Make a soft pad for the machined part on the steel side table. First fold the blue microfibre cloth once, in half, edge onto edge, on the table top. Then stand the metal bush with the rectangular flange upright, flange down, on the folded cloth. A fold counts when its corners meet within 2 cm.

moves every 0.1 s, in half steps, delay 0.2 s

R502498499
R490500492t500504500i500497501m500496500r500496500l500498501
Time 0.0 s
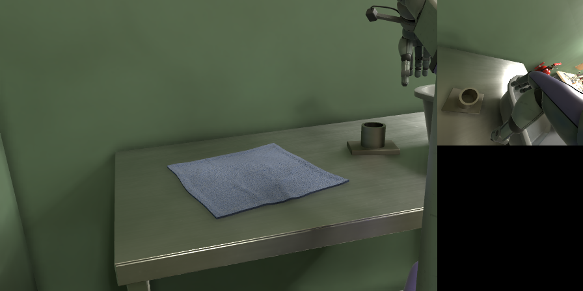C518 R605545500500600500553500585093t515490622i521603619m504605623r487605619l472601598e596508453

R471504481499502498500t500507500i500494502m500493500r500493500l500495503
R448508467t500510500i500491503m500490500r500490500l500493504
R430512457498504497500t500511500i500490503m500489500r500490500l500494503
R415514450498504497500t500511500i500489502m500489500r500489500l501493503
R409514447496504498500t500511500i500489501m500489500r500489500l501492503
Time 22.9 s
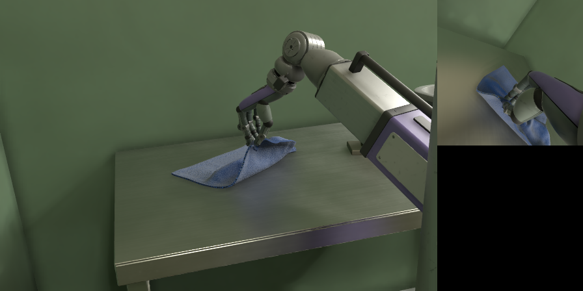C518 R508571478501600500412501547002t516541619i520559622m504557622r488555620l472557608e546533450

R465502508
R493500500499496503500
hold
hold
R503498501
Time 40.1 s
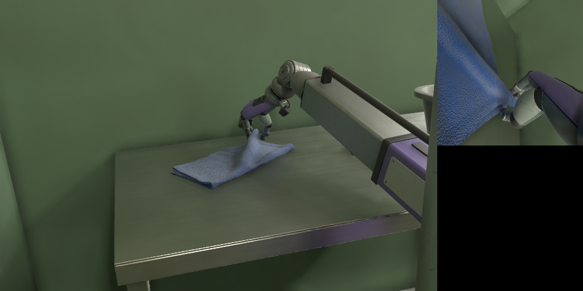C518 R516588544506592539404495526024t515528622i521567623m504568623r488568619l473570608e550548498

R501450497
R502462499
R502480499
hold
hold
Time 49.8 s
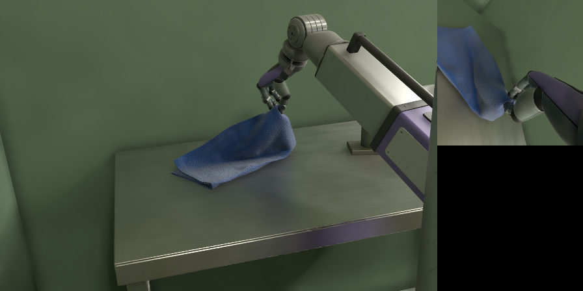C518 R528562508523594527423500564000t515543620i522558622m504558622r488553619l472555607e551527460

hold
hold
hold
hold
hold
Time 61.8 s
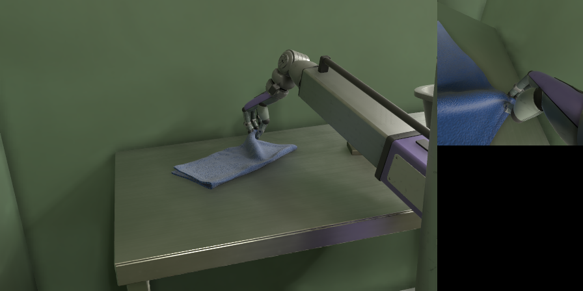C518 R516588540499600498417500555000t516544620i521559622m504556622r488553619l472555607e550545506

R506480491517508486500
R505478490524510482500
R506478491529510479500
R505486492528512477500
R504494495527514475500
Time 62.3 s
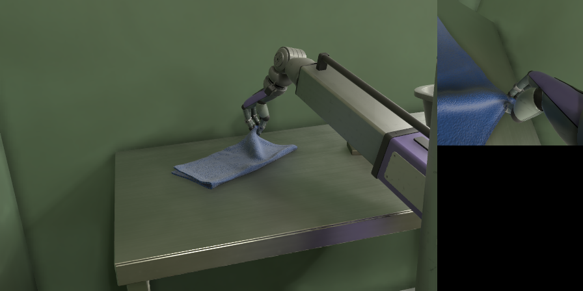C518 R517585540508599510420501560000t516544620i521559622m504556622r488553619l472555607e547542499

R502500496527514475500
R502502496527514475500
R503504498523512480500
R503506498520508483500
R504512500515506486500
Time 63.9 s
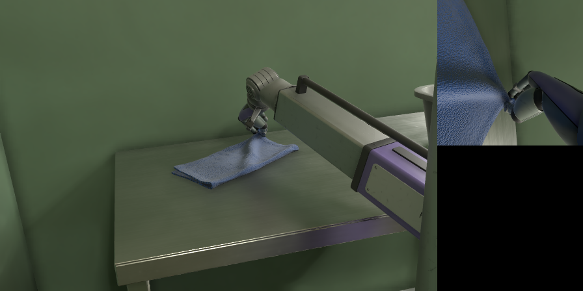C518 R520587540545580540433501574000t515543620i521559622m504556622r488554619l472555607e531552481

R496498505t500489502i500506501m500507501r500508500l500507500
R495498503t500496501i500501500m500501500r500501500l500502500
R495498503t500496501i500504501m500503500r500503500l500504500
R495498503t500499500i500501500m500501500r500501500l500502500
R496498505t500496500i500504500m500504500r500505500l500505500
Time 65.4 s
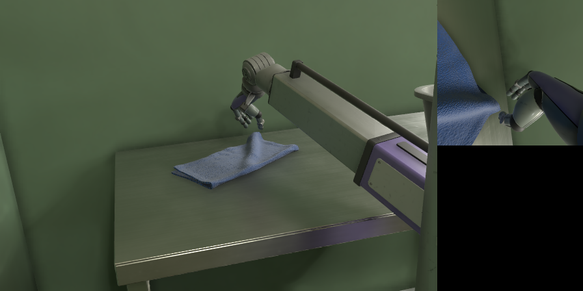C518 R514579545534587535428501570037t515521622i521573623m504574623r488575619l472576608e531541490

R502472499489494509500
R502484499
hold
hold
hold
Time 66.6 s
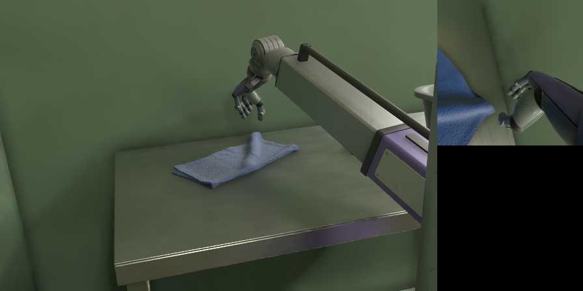C518 R513574543525593526430499571044t515518622i521577623m504578623r488578619l472580607e534536492

R501508483494534513500
R500508481493532514500
R500508481494532516500
R500510481495532515500
R498508482494532513500
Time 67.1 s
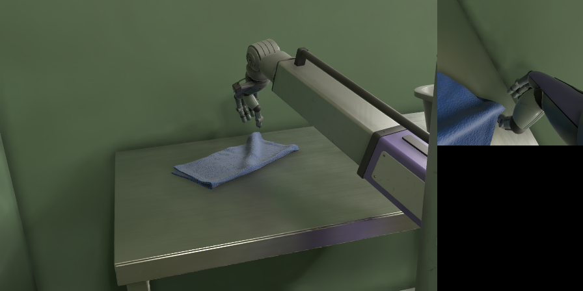C518 R513577538518597513455496589049t515515622i521579623m504580623r488581619l472582606e531538488

R500508481493532514500
R501508483493532514500
R501508483494532513500
R500508486494528513500
R501508487496524512500
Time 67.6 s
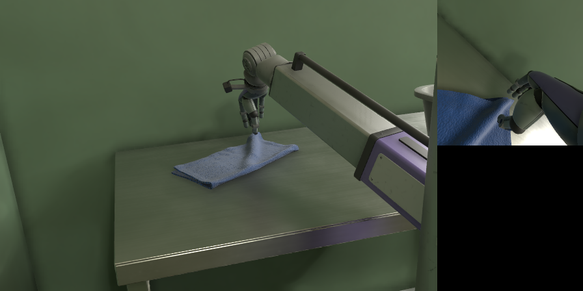C518 R512581534508600504483498599049t515515622i521579623m504580623r488581619l472582606e529540484

R501514490497516507500
R500518493498510504500
R501520494
R502518496
R502516499
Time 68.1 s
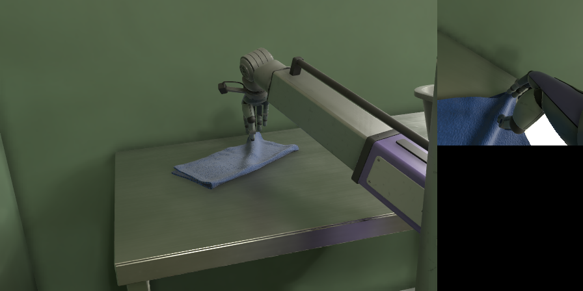C518 R512584531500600500500500600049t515515622i521579623m504580623r488581619l472582606e528543483

R502514499
R502512499
R502510499
R502510499
R502510499
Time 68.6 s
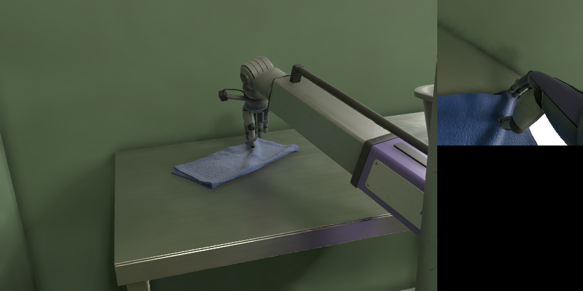C518 R512589531500600500500500600049t515515622i521579623m504580623r488581619l472582606e528546483

hold
hold
hold
hold
R502484499
R502468499
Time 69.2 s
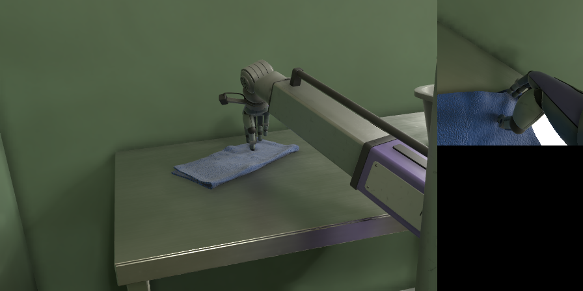C518 R512591531500600500500500600049t515515622i521579623m504580623r488581619l472582606e528548483

R508448497
R517436496
R534436494
R548446490
R547462491
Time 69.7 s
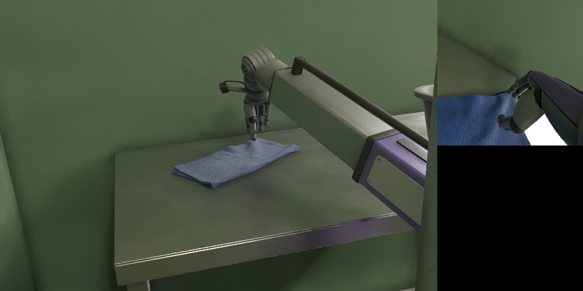C518 R513582531500600500500500600049t515515622i521579623m504580623r488581619l472582606e529540483

R534474494
R517486496
R508494497
hold
R502498499
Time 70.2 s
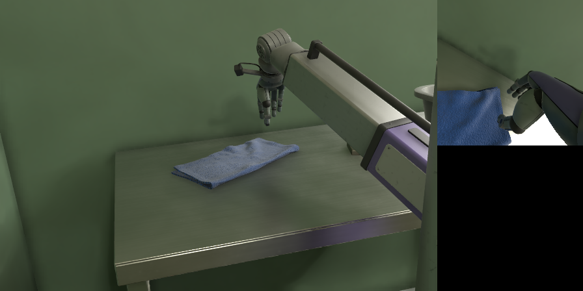C518 R522573529500600500499500600049t515515622i521579623m504580623r488581619l472582606e537532481

hold
R512496497t500497500i500503500m500503500r500502500l500502499
R531494492500498500500t500494500i500506500m500506500r500506500l500506498
R555492486t500491500i500509500m500509500r500509500l500508497
R575490480500496500500t500489500i500511499m500511500r500511500l500508497
R589488476t500489500i500511498m500511500r500511500l500508497
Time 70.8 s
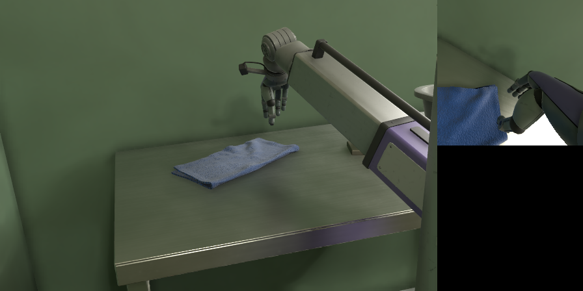C518 R528572528500600500499500600060t515510622i521585623m504585623r487586619l472587605e543532480

R595486474500496500500t500491500i500509498m500509500r500509500l500507497
R601486473500496500500r500506500
R604488473500496500500t500497500
R602490474
R600488474499496498500
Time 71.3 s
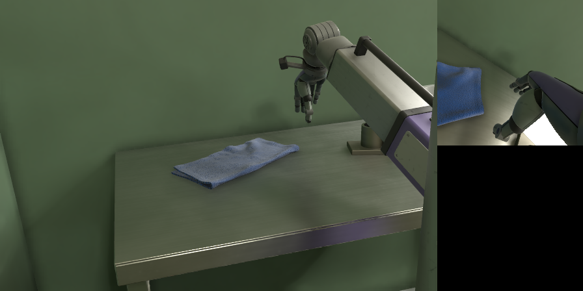C518 R550569523500600500495500600084t515498622i522597621m504597623r487598619l472596601e560531475

R601490473499496498500
R602492474500496500500
R596492476500496500500
R587494477
R571502481499498498500
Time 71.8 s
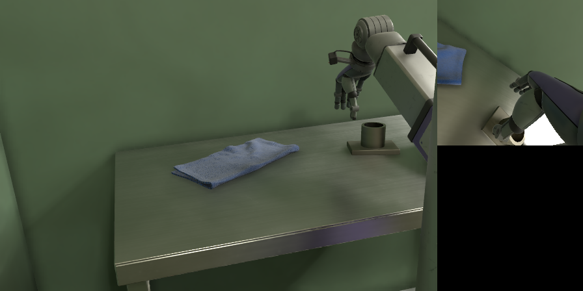C518 R578567516500600500491500600085t515497622i522598621m504597623r487599619l472596601e588530467

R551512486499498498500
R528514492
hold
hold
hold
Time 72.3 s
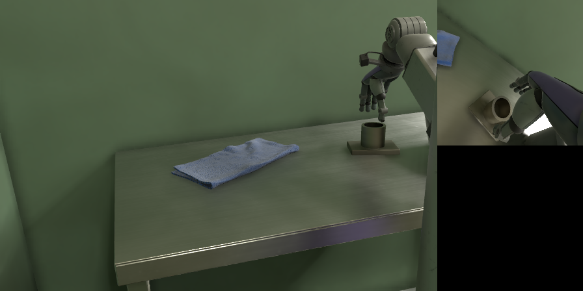C518 R589569513500600500490500599085t515497622i522598621m504597623r487599619l472596601e597532464

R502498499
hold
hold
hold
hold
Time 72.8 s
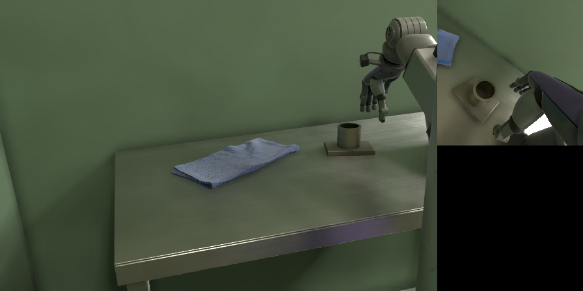C518 R589569513501600500490500599085t515497622i522598621m504597623r487599619l472596601e597532464

R486498500500496500500
R467498500500494500500
R447498503500490500500
R437498505501488502500
R436498503501488502500
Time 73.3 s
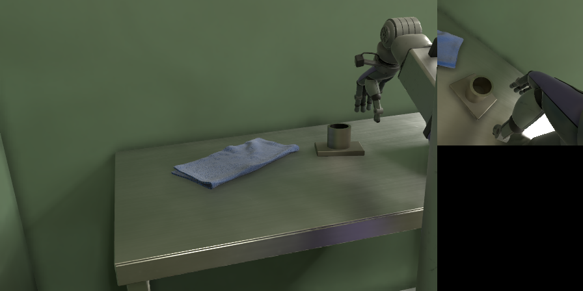C518 R583569514501600500486500599085t515497622i522598621m504597623r487599619l472596601e593532465

R442498502500490500500
R453498502500492500500
R468498502
R483498499501496502500
hold
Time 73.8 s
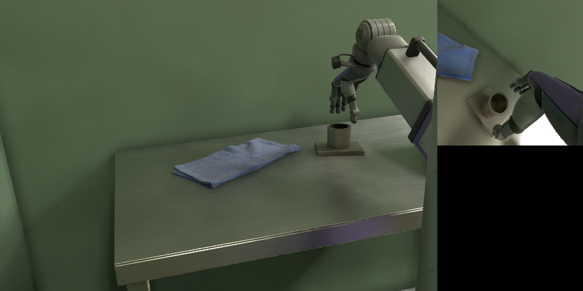C518 R570569515501600500478501598085t515497622i522598621m504597623r487599619l472596601e584531467

hold
hold
R502518499
R502540499
R502556499
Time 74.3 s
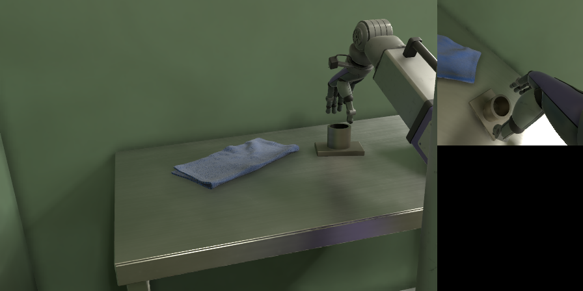C518 R568570515501600500477500597085t515497622i522598621m504597623r487599619l472596601e583531467

R502558499
R501550497
R499538498
R499520498
R502506499
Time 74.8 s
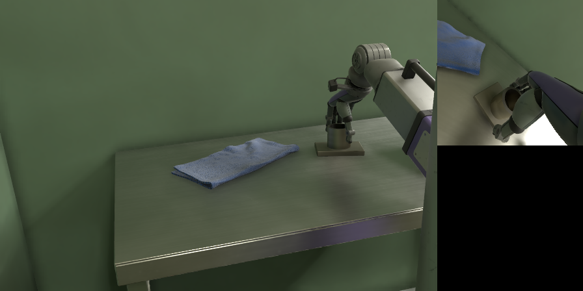C518 R568584515501600500477500597085t515497622i522598621m504597623r487599619l472596601e583544466

hold
Rt500501500i500498501m500499500r500498500l500499501
Rt500504500i500495501m500496500r500495500l500496502
hold
Rt500504500i500496501m500496500r500495500l500496502
Rt500504500i500497501m500496500r500495500l500496502
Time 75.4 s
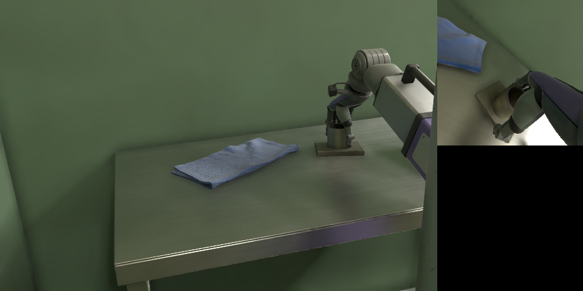C518 R568585515501600500477500597079t515500622i521593622m504595623r487595619l472593603e583545466

Rt500504500i500495501m500496500r500495500l500496502
Rt500504500i500501500m500496500r500495500l500496501
Rt500504500m500496500r500495500l500496501
Rm500495500r500495500
Rt500503500m500495500r500495500l500501500
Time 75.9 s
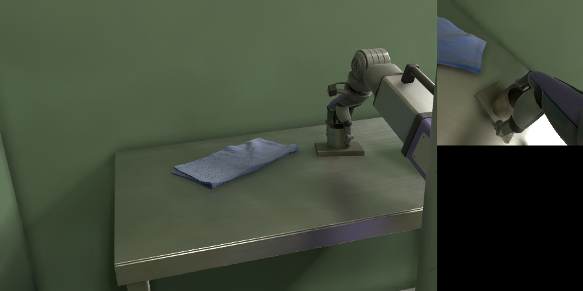C518 R568585515501600500477500597070t515505622i522593622m504589623r488588619l472587605e583545466

Rt500503500m500495500r500495500
Rt500503500m500500499r500495500l501500500
Rt500503500r500495500l501497501
Rt500503500r500495500
Rt500503500r500495500
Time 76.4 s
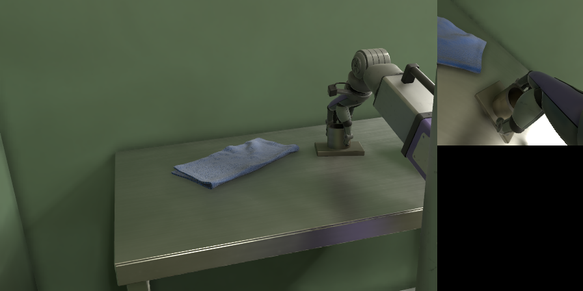C518 R568585515501600500477500597065t515509622i522594622m504586623r488581619l472587605e583545466

Rt500503500r500495500l500496501
Rr500498500l500496501
Rt500502500r500501500l500496501
Rt500502500r500501500l500497501
Rt500502500l500496501
